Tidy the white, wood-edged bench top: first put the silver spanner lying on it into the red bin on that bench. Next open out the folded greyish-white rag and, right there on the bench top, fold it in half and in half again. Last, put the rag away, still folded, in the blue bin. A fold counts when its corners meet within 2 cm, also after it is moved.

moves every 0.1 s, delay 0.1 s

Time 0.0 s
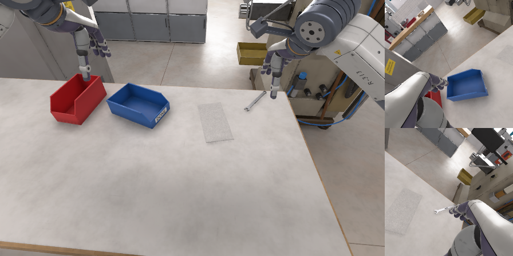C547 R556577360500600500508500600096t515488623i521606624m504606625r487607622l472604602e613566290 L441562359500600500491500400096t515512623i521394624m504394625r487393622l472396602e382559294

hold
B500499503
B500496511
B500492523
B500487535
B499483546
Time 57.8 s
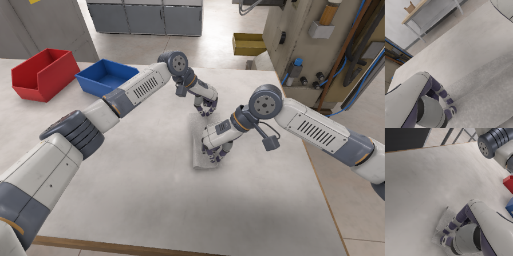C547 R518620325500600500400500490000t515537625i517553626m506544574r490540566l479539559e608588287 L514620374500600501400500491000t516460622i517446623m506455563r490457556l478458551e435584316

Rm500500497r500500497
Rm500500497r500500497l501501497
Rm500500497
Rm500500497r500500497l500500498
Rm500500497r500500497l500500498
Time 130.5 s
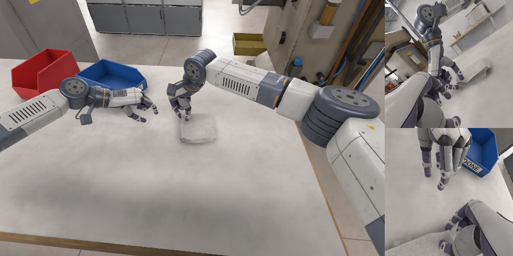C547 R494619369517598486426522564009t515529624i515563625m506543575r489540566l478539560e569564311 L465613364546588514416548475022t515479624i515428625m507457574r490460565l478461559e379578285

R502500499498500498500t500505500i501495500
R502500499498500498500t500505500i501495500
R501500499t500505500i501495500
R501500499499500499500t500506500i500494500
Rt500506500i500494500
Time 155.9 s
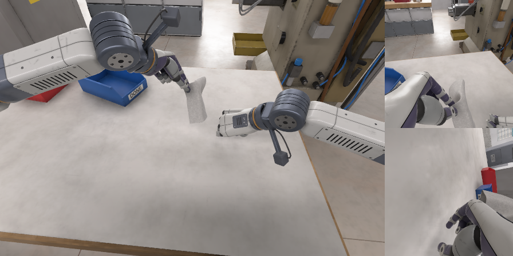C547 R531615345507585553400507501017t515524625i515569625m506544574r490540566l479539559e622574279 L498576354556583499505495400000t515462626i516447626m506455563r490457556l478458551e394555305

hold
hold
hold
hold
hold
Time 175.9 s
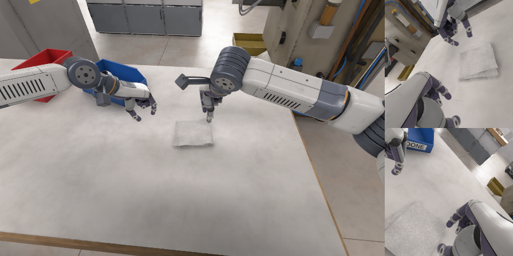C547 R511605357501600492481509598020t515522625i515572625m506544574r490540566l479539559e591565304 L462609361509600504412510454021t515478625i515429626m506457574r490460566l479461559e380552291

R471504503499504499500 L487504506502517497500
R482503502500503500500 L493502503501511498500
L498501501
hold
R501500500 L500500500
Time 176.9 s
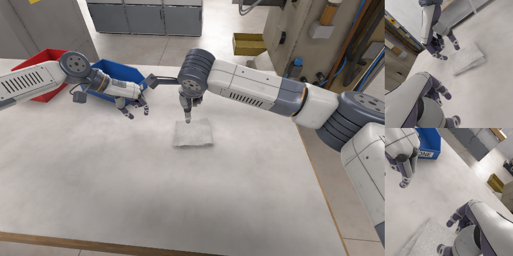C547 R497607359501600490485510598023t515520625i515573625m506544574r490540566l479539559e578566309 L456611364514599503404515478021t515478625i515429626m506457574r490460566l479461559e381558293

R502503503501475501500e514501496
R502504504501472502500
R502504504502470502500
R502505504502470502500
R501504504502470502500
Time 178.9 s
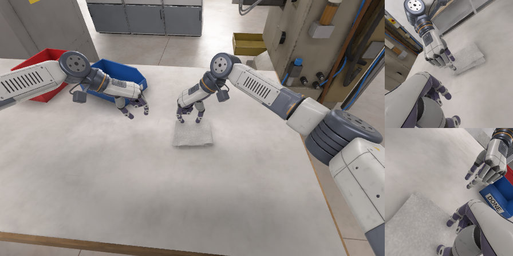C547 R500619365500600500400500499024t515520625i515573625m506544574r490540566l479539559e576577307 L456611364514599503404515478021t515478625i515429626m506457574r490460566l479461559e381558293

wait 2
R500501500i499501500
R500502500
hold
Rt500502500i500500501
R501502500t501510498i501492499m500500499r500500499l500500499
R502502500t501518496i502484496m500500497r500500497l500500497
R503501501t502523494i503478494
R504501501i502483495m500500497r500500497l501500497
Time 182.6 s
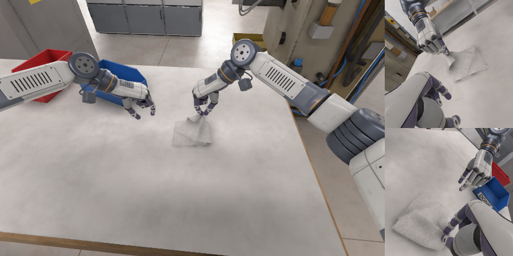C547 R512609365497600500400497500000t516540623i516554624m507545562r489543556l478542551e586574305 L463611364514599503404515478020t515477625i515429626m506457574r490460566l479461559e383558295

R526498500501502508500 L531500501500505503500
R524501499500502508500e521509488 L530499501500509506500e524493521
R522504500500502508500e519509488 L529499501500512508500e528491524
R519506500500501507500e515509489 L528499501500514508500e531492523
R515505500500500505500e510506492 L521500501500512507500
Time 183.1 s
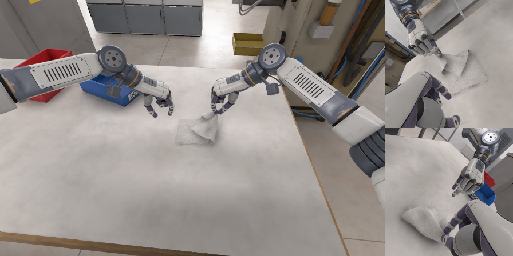C547 R524609364482598501402482504000t516540623i516554624m507545562r489543556l478542551e597578298 L478611364506600501400506492020t515477625i515429626m506457574r490460566l479461559e394555305

R510504499500500503500 L514500500499508505500
L506500500
R500500500 L502500499500501500500
L499500500
hold
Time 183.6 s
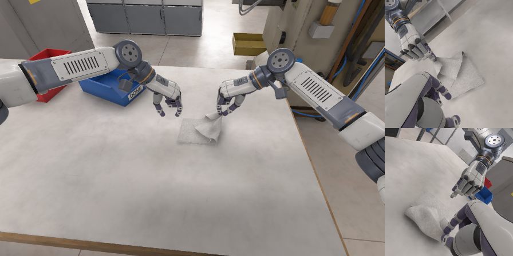C547 R528610364479598502402479504000t516540623i517554624m507545562r489543556l478542551e600580296 L483611364500600500400500502020t515477625i515429626m506457574r490460566l479461559e402554310

hold
hold
R500500500500501501500 L504501501500501500500t500499500i500502500
R500500500500501502500 L510503502
R502500500500501504500 L519505502500502501500
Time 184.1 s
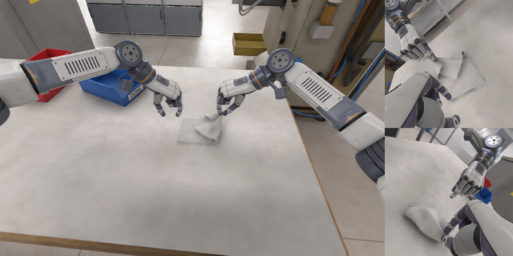C547 R528610364478598502403478504000t516540623i517554624m507545562r489543556l478542551e601580296 L484611365500600500400500503019t515477625i515429626m506457574r490460566l479461559e403554311

R503501500500501505500 L525507503500503501500
R503501500500501506500 L528509504500503500500
R502500500500501505500 L528510504
R501500500499500503500 L523511504500501500500e520504508
R500500500500500502500 L518512503500501500500e518502507
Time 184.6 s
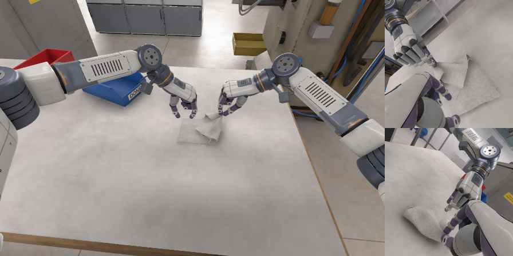C547 R528610364470595502405470506000t516540623i517554624m507545562r489543556l478542551e602583294 L497615366500600500400500507018t515476625i515430626m506457574r490460566l479461559e413557315

L511511502e510504503
L505509500
L501508500
L500505500
hold
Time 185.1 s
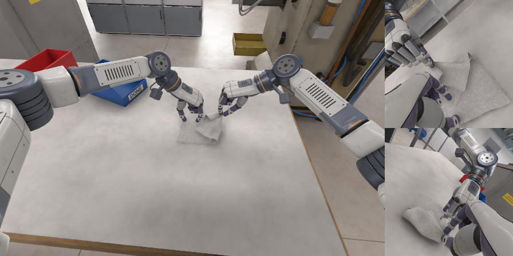C547 R528610364469595502405469506000t516540623i517554624m507545562r489543556l478542551e602584294 L501620367500600500400500507018t515476625i515430626m506457574r490460566l479461559e418559318

hold
Li500499500
hold
L499500500
L499498500t500498500i500501500
L499497503t500493499i500506499m500500499r500500499
L499498506t501489498i501511498m500500497r500500497l500500498
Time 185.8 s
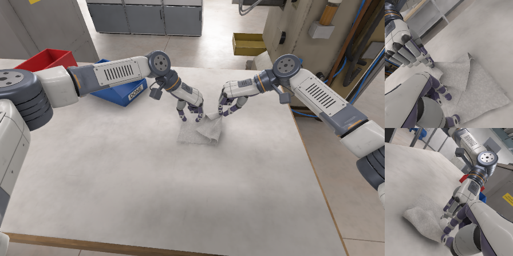C547 R528610364469595502405469506000t516540623i517554624m507545562r489543556l478542551e602584293 L501620367500600500400500507017t515475625i515431625m506457574r490460566l479461559e418559317

L499500504t500501500i499500500m500500501r500500501l500500501
L500502501t500504501i500496501r500500501l500500501
L500503500i499495501
Lt500502500
hold
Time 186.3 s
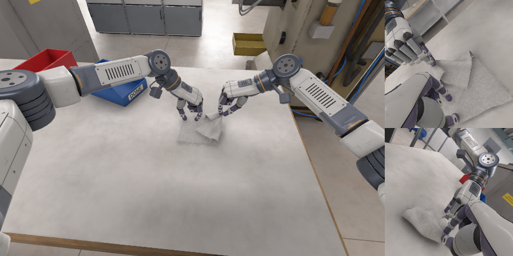C547 R528610364469595502405469506000t516540623i517554624m507545562r489543556l478542551e602583294 L500620368500600500400500507014t515474625i515433625m506457574r490460566l478461560e419559318

L500500500i500499500
L500501500
L500502500
hold
L500502500t500498500i500501500
L501502500t500495499i500504499m500500499
L502502500t501487497i502512497m500500497r500500497l501499498
L503502500t502480494i503519494
L503501500t502483494i503516494m500500497r500500497l501500497
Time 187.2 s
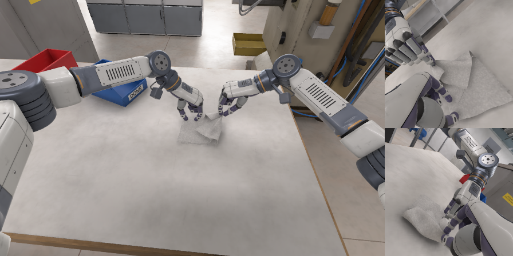C547 R528610364469595502405469506000t516540623i517554624m507545562r489543556l478542551e602584294 L501620368500600500400500507007t515469623i516438624m507457573r490460565l479461559e419560318

L503500500t501489496i501510496m500500497r500500497l501500497
L503499500t500493498i500507498m500500497r500500497
L503500500t499507504i498492504m500500504r500500504l500500503
L503500500t499505504i499493504
L503500499t499502503i499496503
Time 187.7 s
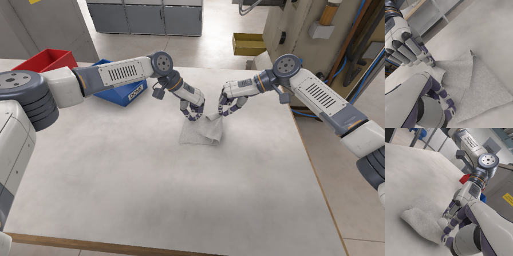C547 R528610364469595502405469506000t516540623i517554624m507545562r489543556l478542551e602583294 L502621368500600500400500507000t516459621i517447622m507457570r490460562l479461556e420560318

L503500499t500499501i500500501
L502501500t500496501i500502501
Lt500496500i500503500
Lt500495500i500504500
Lt500494500i501504500
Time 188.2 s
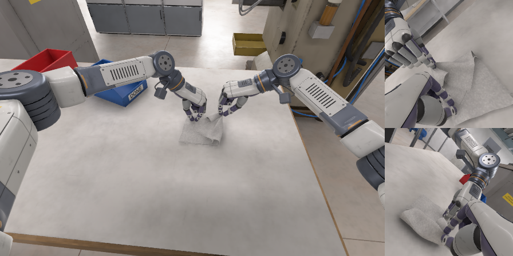C547 R528610364469595502405469506000t516540623i517554624m507545562r489543556l478542551e602584294 L503620368500600500400500507000t515459625i516445625m507457574r490460566l479461559e421560318

Li501504500
Lt500495499i501505499
Li501507498
Lt501488496i502511496m500500499r500500499
Lt502479493i503518493m500500497r500500497l500500497
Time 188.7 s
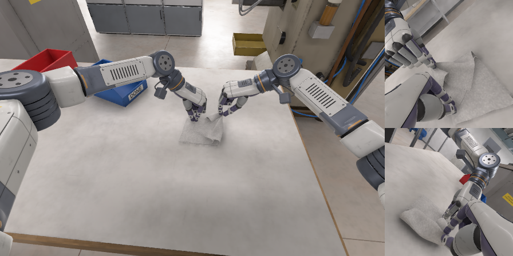C547 R528610364469595502405469506000t516540623i517554624m507545562r489543556l478542551e602584294 L504620368500600500400500507000t515457626i517447626m507456574r490460566l479461559e421560318

Lt503473489i504523489
R501500500 Lm500500497r500500497
R503501500 Lm500500497r500500497l501499498
R507501499 Lm500500497l501499498
R510502498500500499500 Lm500500497r500500497l501499498
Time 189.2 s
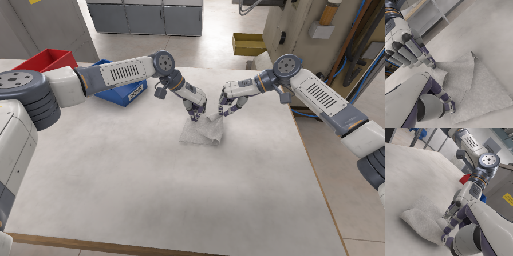C547 R529610364469595502405469506000t516540623i517554624m507545562r489543556l478542551e602584293 L504620368500600500400500507000t513455625i516447626m507456571r490460562l479460556e421560318

R511502497 Lm500500497r500500497l500500498
R511503497 Lm500500497l500500498
R510502498499500499500 Lm500500497r499499498l500500498
R507502499 Lm500500497l500499498
R503501500 Lm500500497r500499498
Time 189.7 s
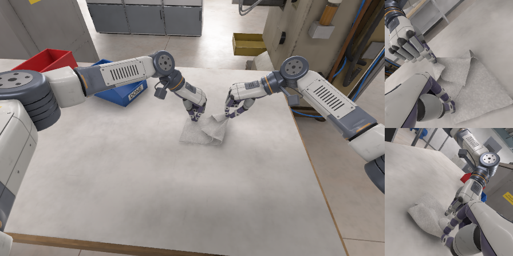C547 R534611363470595502405470506000t516540623i517554624m507545562r489543556l478542551e605584291 L504620368500600500400500507000t513455625i516447626m506455566r490460558l479460553e421560318

Lm500500497r500499499l500499499
Lr500499499
Lr500498499
Lt505474489i505525489
L499501500t506462481i507535480
L499499500t507458477i509539476r499500500
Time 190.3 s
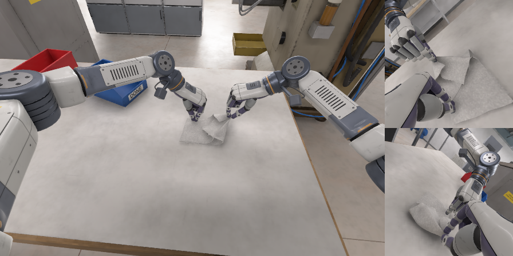C547 R535612363470595501405470506000t516540623i517554624m507545562r489543556l478542551e605584291 L504620368500600500400500507000t513455625i516447626m506455563r490457556l478458551e421560318

L500497500t506467483i506532482m500500501r499500501l500500501
L500494500t505493496i501507496m500500502r500501503
L500494500t504518501i498484501m500503507r500502508l501503505
L499496499t504519500i498481500m500501506r500501505l501502504
L499497499t502521500r500501503l500501503
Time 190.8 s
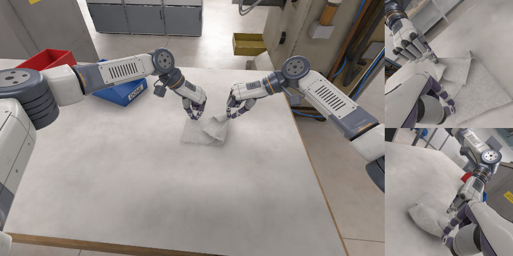C547 R535611363470595501405470506000t516540623i517554624m507545562r489543556l478542551e605584291 L503618368500600500400500507000t514461625i516441626m506456568r490459561l479460555e421559318

L499497499m500500502r500500502l500500502
L500498499m500500502
L500498499t500502500m500500502r500500502l500500502
L500498499m500500502r500500502l500500502
L500498499m500500502
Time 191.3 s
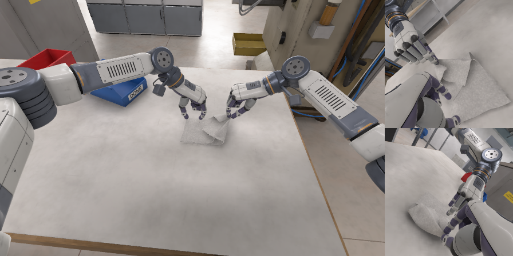C547 R535612363470595501405470506000t516540623i517554624m507545562r489543556l478542551e605584291 L503617367500600500400500507021t515478624i515428626m506456572r490459565l478461558e420558318

L499498499m500500502
hold
hold
hold
L501502500t500498500i500504499r500501500
L502503501t500494499i501508498m500500499r500500499l501500499
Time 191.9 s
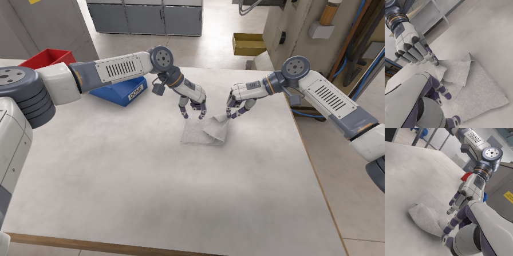C547 R535612363470595501405470506000t516540623i517554624m507545562r489543556l478542551e605584291 L503616367500600500400500507021t515478624i515428626m506456574r490459566l478461559e419558318

L502505501t500498499i500504499m500500501r500501500l501500500
L502506502500501500500t499500500i500498500m500500501r500500501l501500501
L502507502t500502501r500500501
L502508501
L500507500
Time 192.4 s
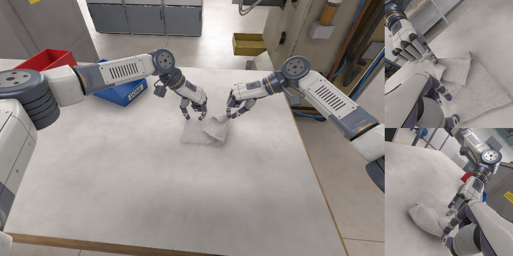C547 R535612363470595501405470506000t516540623i517554624m507545562r489543556l478542551e605584291 L504619368500600500400500508017t515476624i515431625m506456574r490460566l479461560e421560318

L500506500
L499506500i499500501
hold
hold
hold
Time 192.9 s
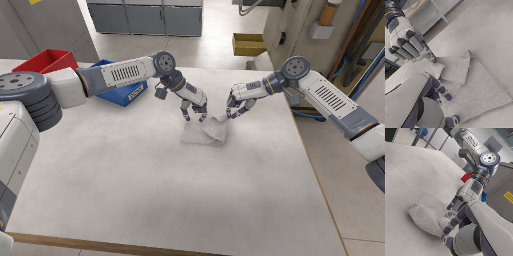C547 R535611363470595502405470506000t516540623i517554624m507545562r489543556l478542551e605584291 L504620368500600500400500508018t515477625i515431625m507456574r490460566l479461560e421561319

hold
L499508501i500498500
L499509501t501499499
hold
Li499498501
Li499499501
Lt500495500i500503500m500500499r500500499l500500499
Lt501488498i502510497m500500497r500500497l500500497
L499508501t502476493i503522492
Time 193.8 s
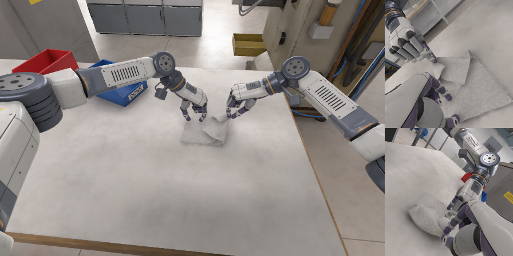C547 R535611363470595502405470506000t516540623i517554624m507545562r489543556l478542551e605584292 L504620368501600501400501508016t515475624i515432625m507456574r490460566l479461560e421561319

L500508500t504466486i506533485m500500497r500500497l500500497
L502507499t504470486i505527486m500500497r500500497e504499502
L503504499t503478489i504520490m500500497r500500497l501499498
L503504500t504477489m500500497r500500497l501499498
L502504500t504476488i504522488m500500497r500500497l500499498
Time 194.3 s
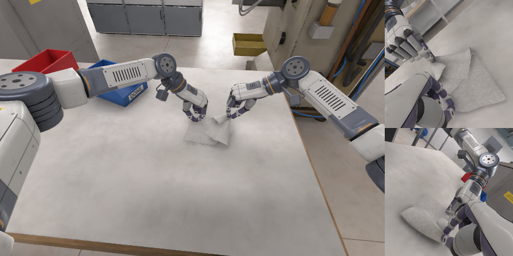C547 R535612363470595502405470506000t516540623i517554624m507545562r489543556l478542551e605584291 L505622368500600500400500508000t515458619i518449620m507456569r490460561l479460555e422561319

L502504500t505474487i505523487m500500497l500500498
L502505500i505524486m500500497r500499497l500500498
L503505500t505473486i505525486m500500497l500499498
L503505500t505472485
L503505500i505525485m500499498r500499499
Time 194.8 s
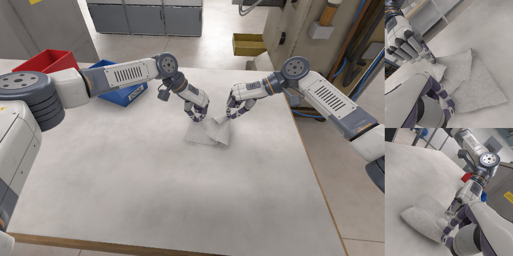C547 R535612363470595502405470506000t516540623i517554624m507545562r489543556l478542551e605584291 L506621368500600500400500508000t514458621i517450621m507456565r490459557l479459552e423561319

Lt506471484i505526484
Lr499498499
hold
Lt507470484
hold
Li505526484
Lt507470484
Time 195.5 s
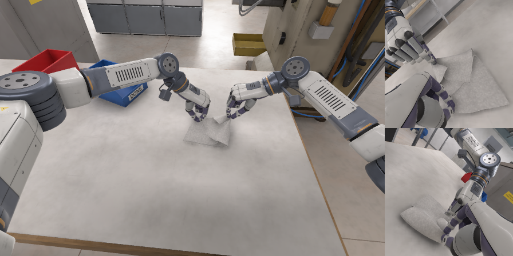C547 R535612363470595502405470506000t516540623i517554624m507545562r489543556l478542551e605584291 L507621368500600500400500508000t513458621i518451622m507455563r490457556l478458551e424561319

R501501501
R502502501500500499500 Lt507469483i505527483
R504503501500500497500
R507505502500500495500
R510507502500501494500 L500506500t508468483i506527482
R510509502499502492500
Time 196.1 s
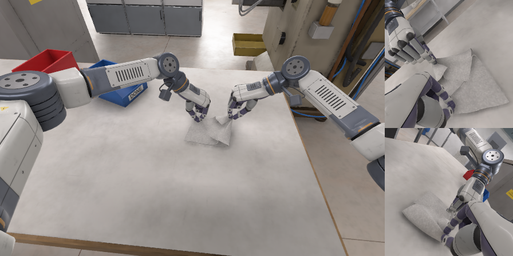C547 R537613363475597502403475506000t516540623i517554624m507545562r489543556l478542551e606583291 L507621368500600500400500508000t512458621i518452622m507455563r490457556l478458551e423561319

R509510501499502491500
R506509501500501492500t501510496i502491496m500500502r500499502l500499501
R504508502500501493500t500496500i500505500m500499507r500498506l500499503
R502506502499501495500t499486501i498514501m500500507r500499506l501497506
R501504501t499484502i498516502m499499508r500498507l501498507
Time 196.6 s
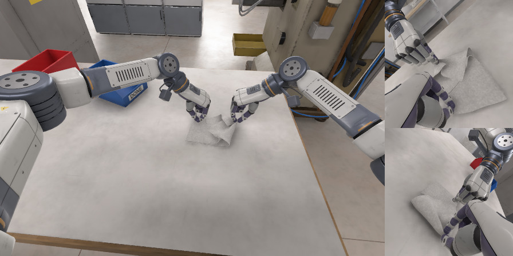C547 R541617363489599502401489509000t516539623i517556624m507544567r490541559l478541553e606581292 L507621368500600501400500508000t511457622i518452622m507455563r490457556l478458551e424561319

R501502501500500499500i498511501
R501502501t500495500i499504500m500499504
Rt500499500m500500502r500500502
R501502501
hold
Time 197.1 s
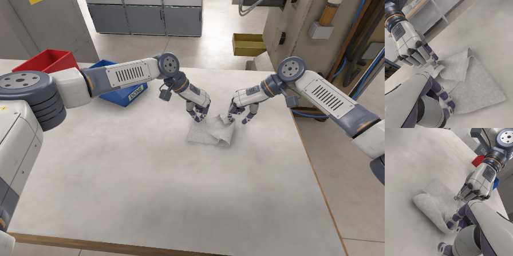C547 R541618363490600501401490509017t515524624i515570625m506543574r490540566l478539559e606581292 L507621368500600501400500508000t511457622i518452622m507455563r490457556l478458551e424561319

R502502501
R503502501
R505502501
R508502500
R511502500
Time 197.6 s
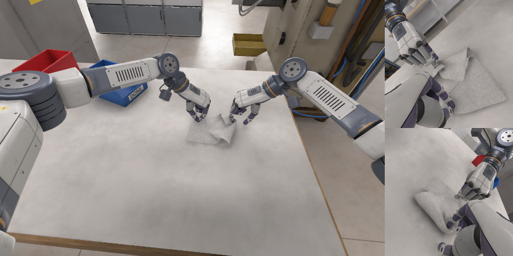C547 R543619363490600501401490509017t515524625i515570625m506543574r490540566l478539559e607581292 L507621368500600501400500508000t511457622i518452622m507455563r490457556l478458551e424561319

R513502500
R514502500
R516502499
R517501499
R518501499e509496494
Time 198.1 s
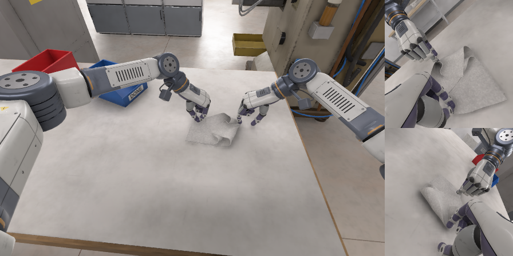C547 R550619362490600501401490509017t515524625i515570625m506543574r490540566l478539559e610581289 L507621368500600501400500508000t511457622i518452622m507455563r490457556l478458551e424561319

R519501499
R519500499
R518499498
R517495497
R514490495
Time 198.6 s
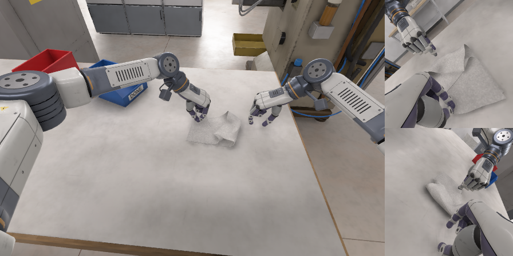C547 R560619361490600501401490509017t515524625i515570625m506543574r490540566l478539559e614580286 L507621368500600501400500508000t511457622i518452622m507455563r490457556l478458551e424561319

R511485493500502500500
R507482491499505499500t500506500i500495501
R503482490499511498500i501490501
R498484490499516498500t500506500i500495500
R494487490498522497500t500505500i500494500
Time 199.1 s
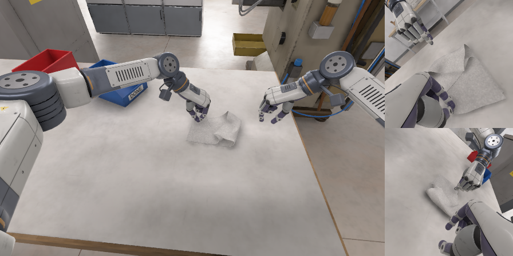C547 R564610356492600502402492520009t515529625i515564626m506543574r490540566l478539559e620577280 L507621368500600500400500508000t511457622i518452622m507455563r490457556l478458551e424561319

R492488491498525497500t500503499i500494499e515488485
R491488491498525496500t501509497i502488496m500500498r500501498l500501499
R492489492499523497500t500501500i500500499m500500501r501500500l501500500
R493492494499518498500i499504501m500500501
R496495497499512499500i499506502m500500501r500500501l500500501
